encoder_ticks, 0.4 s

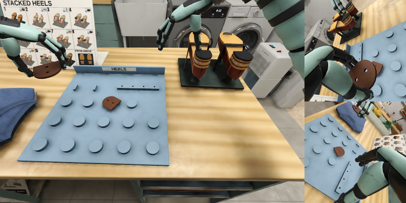R joints 105 45 -37 72 140 -115 11, 600 -72 234, -1 -1 -100, 13 99 -1, 81, tips 13 -10 103, 18 89 104, 3 89 105. L joints 86 85 -31 103 143 -99 18, 527 250 220, 0 0 -100, -53 85 0, 55, tips 13 -6 105, 18 -73 105, 4 -74 105. Torso joints 105. Base. Head 0 29. Camera 256 1 399, 67 0 -74, 0 -100 0
3247,2559,1624,2862,3637,735,2169,81,13,-10,103,18,89,104,3,89,105,3028,3015,1690,3217,3675,926,2249,55,13,-6,105,18,-73,105,4,-74,105,105,0,0,2048,2047,2373

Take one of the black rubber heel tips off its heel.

3280,2446,1617,2724,3577,749,2080,81,13,-10,103,18,89,104,3,89,105,3079,2915,1666,3176,3716,870,2194,52,13,-8,105,18,-72,105,4,-73,105,105,0,0,2048,2047,2373
